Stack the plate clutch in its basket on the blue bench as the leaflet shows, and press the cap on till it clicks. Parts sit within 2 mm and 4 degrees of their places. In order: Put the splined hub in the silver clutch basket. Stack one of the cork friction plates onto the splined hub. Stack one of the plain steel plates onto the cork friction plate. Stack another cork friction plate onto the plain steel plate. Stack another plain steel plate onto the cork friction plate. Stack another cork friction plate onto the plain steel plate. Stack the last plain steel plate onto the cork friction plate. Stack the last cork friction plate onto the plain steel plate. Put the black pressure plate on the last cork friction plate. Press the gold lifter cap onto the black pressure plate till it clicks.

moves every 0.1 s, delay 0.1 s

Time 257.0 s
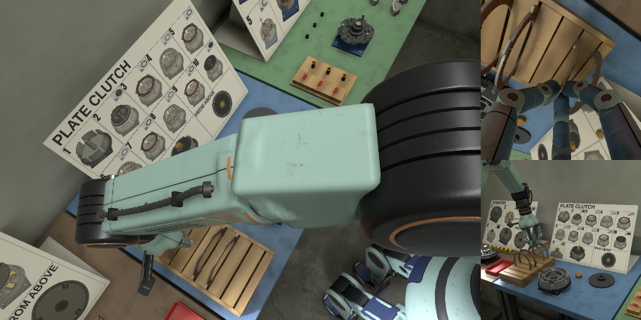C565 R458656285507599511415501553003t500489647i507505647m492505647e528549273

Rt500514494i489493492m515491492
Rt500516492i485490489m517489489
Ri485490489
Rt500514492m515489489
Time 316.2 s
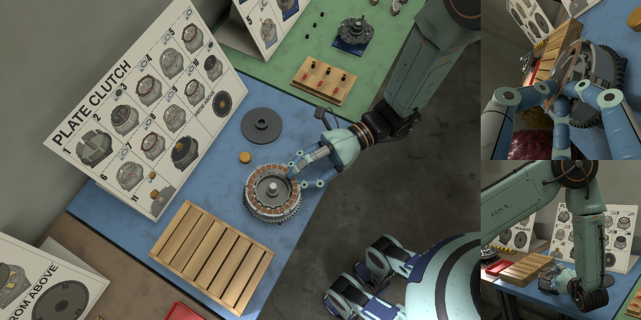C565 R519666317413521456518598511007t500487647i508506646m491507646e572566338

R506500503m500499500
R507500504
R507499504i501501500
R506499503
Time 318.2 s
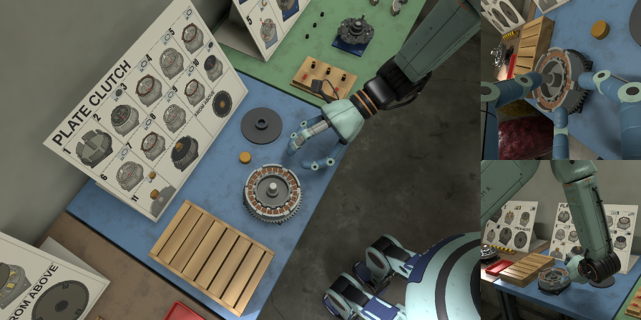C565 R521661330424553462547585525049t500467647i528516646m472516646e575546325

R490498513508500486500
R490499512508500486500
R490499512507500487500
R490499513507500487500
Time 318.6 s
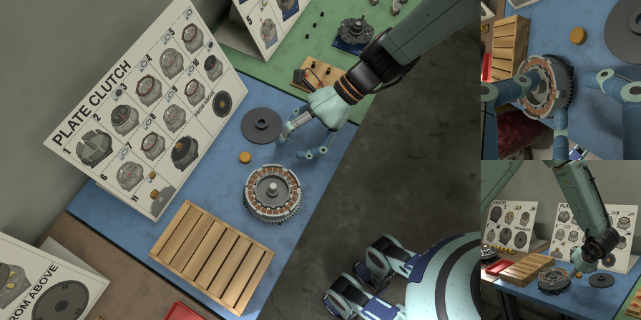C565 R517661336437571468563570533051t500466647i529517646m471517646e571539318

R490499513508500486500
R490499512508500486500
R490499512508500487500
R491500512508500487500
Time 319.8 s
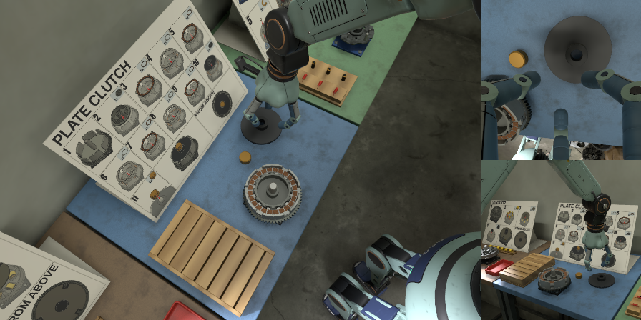C565 R506663354490599495588511546051t500466647i529517646m471517646e556542310

R492510512505500490500
R492513510503500494500
R494516508502500498500
R496514506
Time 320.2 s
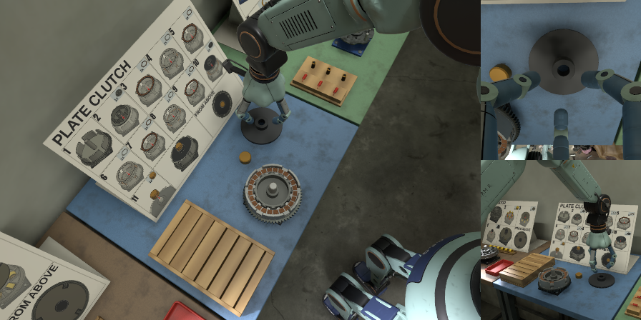C565 R503669358499600500589501546051t500466647i529517646m471517646e550549312

R498510504
R499505502
hold
hold
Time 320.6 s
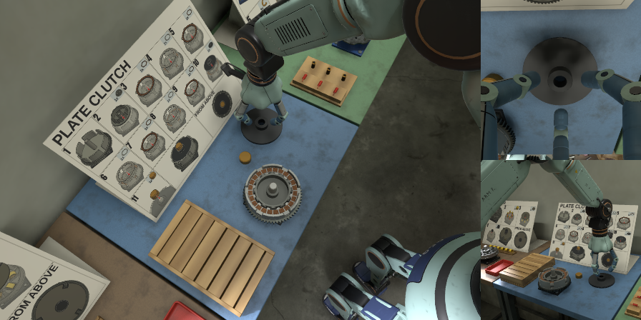C565 R502671359499600500589501546051t500466647i529517646m471517646e549551313

R500502500
R499505499
R500507499
R500509499
R500511500
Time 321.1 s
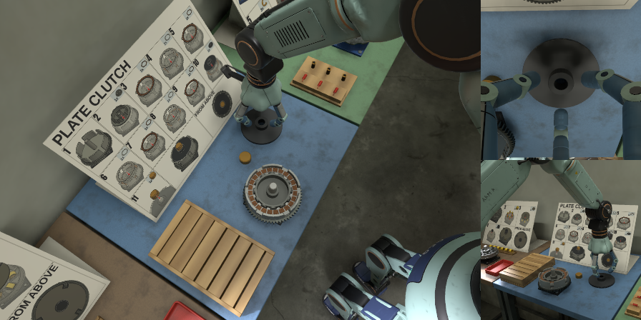C565 R502674359499600500589501546051t500466647i529517646m471517646e548552314

R500512500
R500510499
R501508499
R501506499
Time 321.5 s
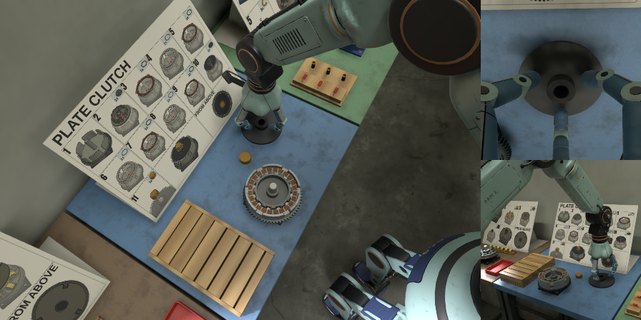C565 R502678359499600500589501546051t500466647i529517646m471517646e547555315

R501505500
hold
hold
Rt500505500i496498501m503498501
hold
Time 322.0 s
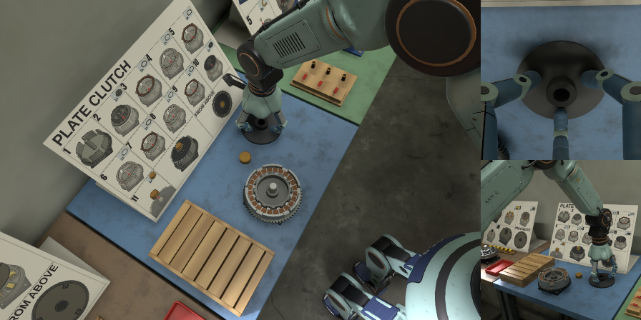C565 R503680359499600500589500546051t500466647i529516646m471517646e547555315

Rt500505500
Rt500505500i495497500m505498500
Rt500505500i495497500m505498500
R499502500500500500500t500505500i495497500m505498500
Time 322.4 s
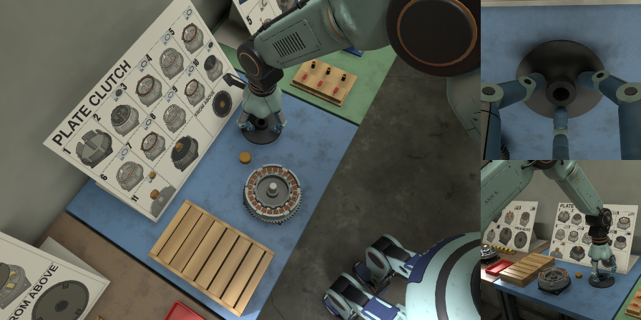C565 R503679359500600500589500546041t500473647i525514647m473515647e547555315

Rt500505500i495497500m505498500
Rt500505500i495497500m505497500
Rt500500499i499500500m505498500
Rt500499500m506498500
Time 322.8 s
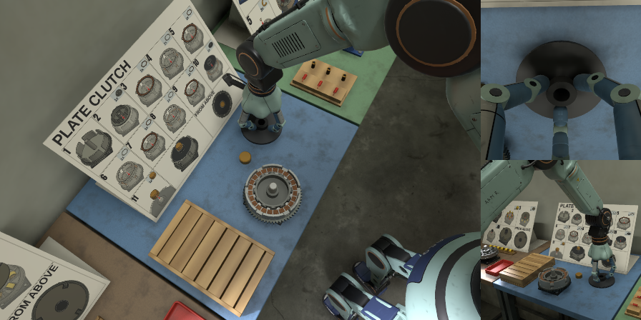C565 R503679359500600500589500546032t500478647i521512647m477512647e547555315

Rm506498499
hold
Rm503499500
Rt500509496i489494495m511495495
Rt500517493i479488489m521489489
R500502501t500522489i472484483m528485483
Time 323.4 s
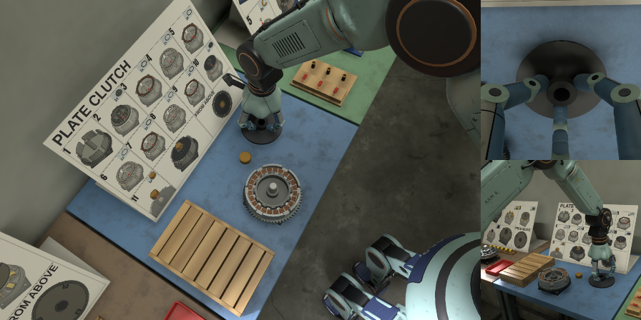C565 R503679359500600500589500546029t500478646i521512646m480510646e547555315

Rt500520490
hold
Rm526487484
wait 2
R500497500
R500492500
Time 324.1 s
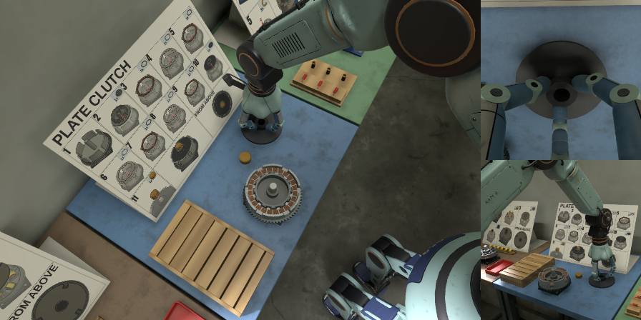C565 R503680359500600500589500546027t500479646i520511646m481510646e547555315

R500485499
R500480497
R501477495
R502476492
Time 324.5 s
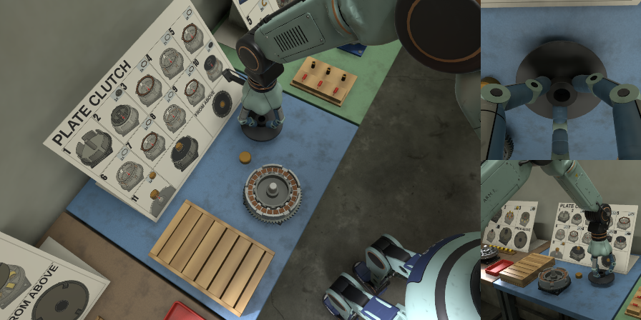C565 R503674358499600500589500546027t500479646i520511646m481510646e548552314

R502478489
R502480486
R503480484
R503479483
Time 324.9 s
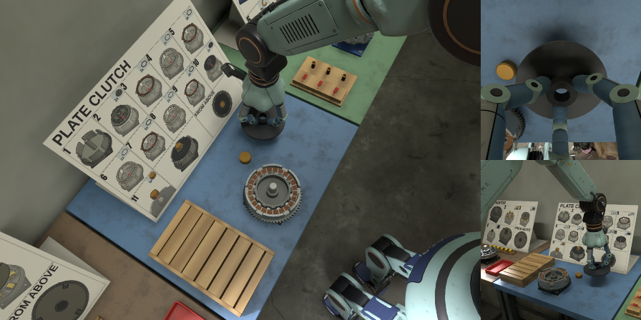C565 R503664354499600500589500546027t500479646i520511646m481510646e551544309

R502480482500500499500
R502482481
R503486479
R504489478
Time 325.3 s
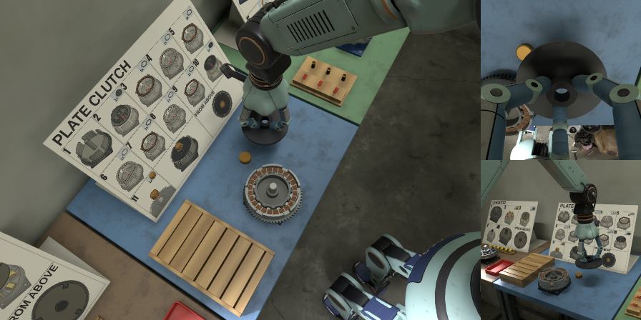C565 R504655345500600501589500546027t500479646i520511646m481510646e555536301

R504493477
R503497476
R503499475
R503499474
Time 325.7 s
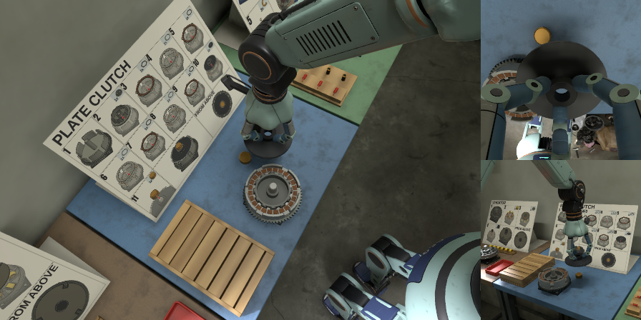C565 R505653334500600501589499546027t500479646i520511646m481510646e557531295

R503499474i473486484m527488484
R503500473499500500500
R504500473
R504500474
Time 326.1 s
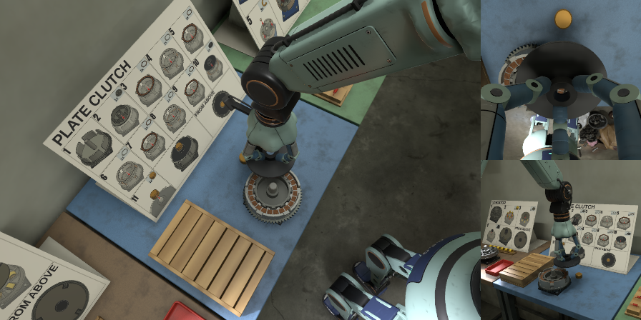C565 R506653322500600500589500546027t500479646i520511646m481510646e559528290

R503502476
R503504478
R502505483
R501506488
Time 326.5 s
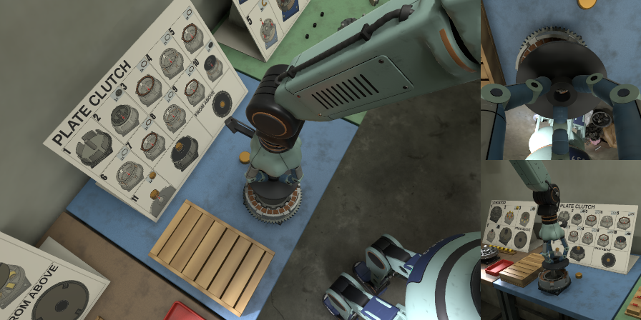C565 R507654312500600500589500546027t500479646i520511646m481510646e559526286

R501508494
R500508498
R500505500
hold
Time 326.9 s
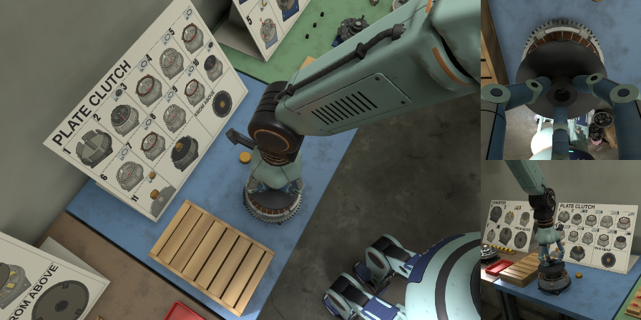C565 R508657310500600500589500546027t500479646i520511646m481510646e557528287

hold
R500501501
hold
R499502502
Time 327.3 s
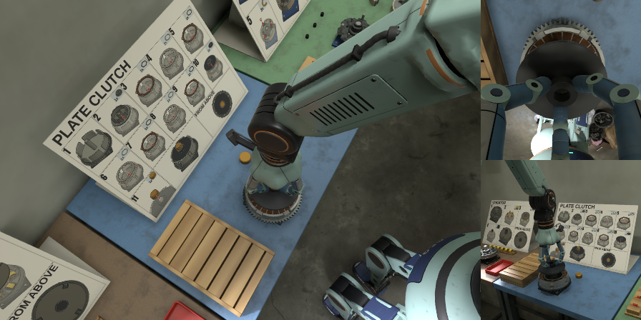C565 R508658310500600500589500546027t500479646i520511646m481510646e557528287

R499503502
R499503501
R499501501500500499500
hold
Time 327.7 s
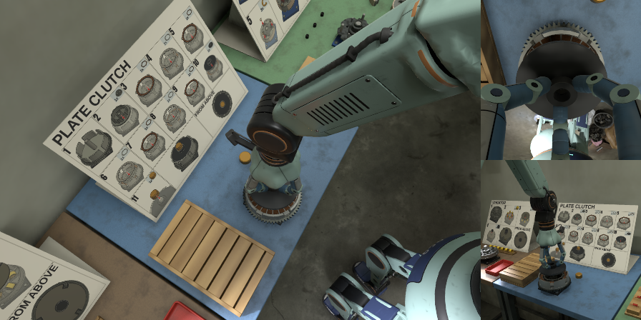C565 R507659311501600500589499546027t500479646i520511646m481510646e556529288

hold
hold
R501501499
R501502499
R500503500
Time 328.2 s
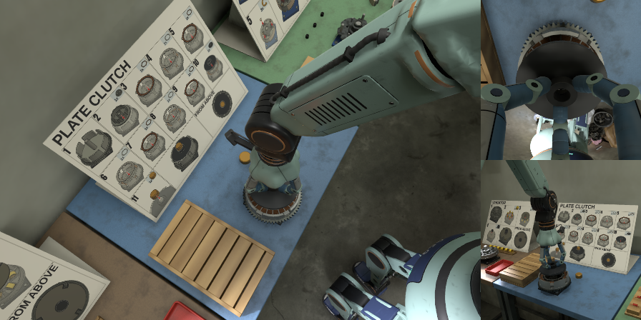C565 R507659311501600500589499546027t500479646i520511646m481510646e556529288

R500504500
R500505500
R500505500
R500505500
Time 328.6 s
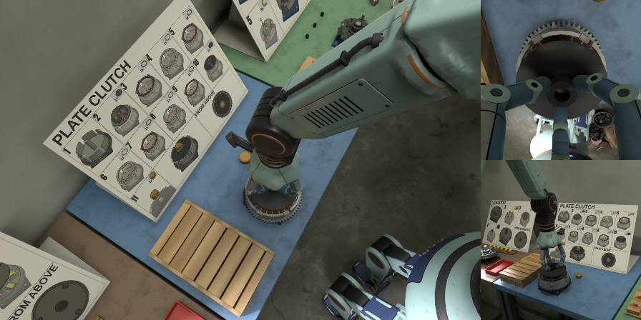C565 R507662311501600500589499546027t500479646i520511646m481510646e554530289

R500505500
R500505500
R500505500
R500506500
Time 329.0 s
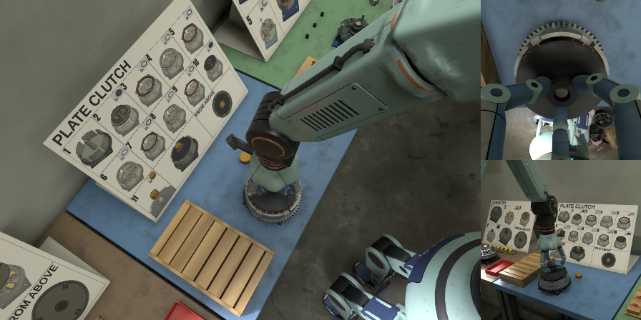C565 R507664311501600500589499546027t500479646i520511646m481510646e553531289

R500506501i472486484m528488484
R500504501
R500503500
R500503500
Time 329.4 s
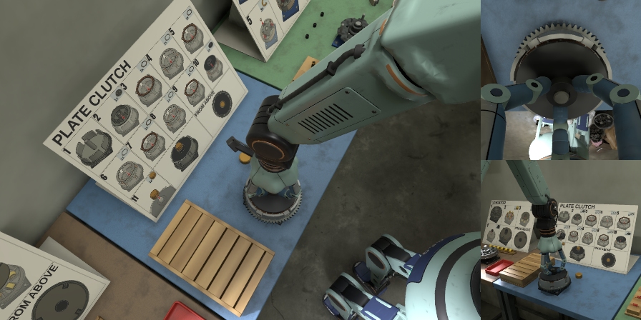C565 R507666311501600500589499546027t500480646i519512646m481510646e552532290

R500503500
hold
hold
R500501500t500510496i485493493m515494493
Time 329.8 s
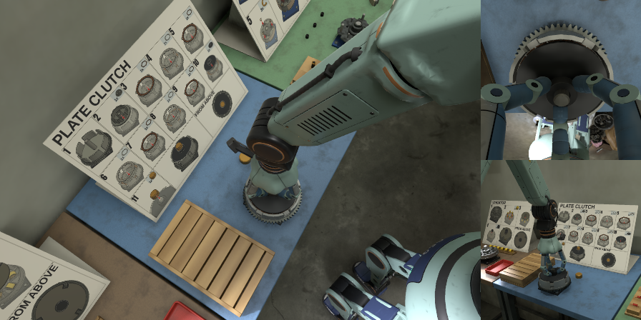C565 R507667311501600500589499546028t500479646i520512646m480511646e551533290

Rt500501500i499500500m501500500
Rt500498500i502501500m498501500
Rt500496500i503502500m497502500
Rt500491500i507504500m492505500
Rt500489500i508504500m492506500
Rt500490500i509504500m492506500
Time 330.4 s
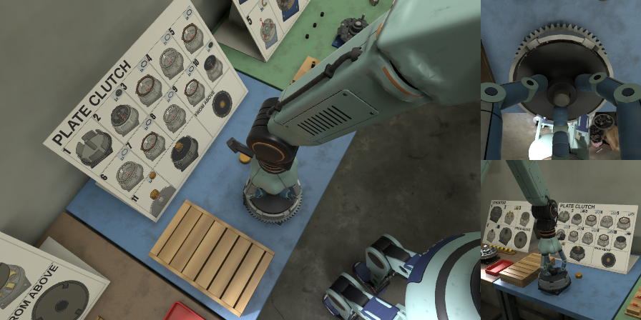C565 R507667311501600500589499546042t500471646i525515646m474514646e551533290

Rt500492500i507503500m494504500
Rt500495501i505503501
Rt500502500i496498500m504498499
Rt500513497i484491495m516491495
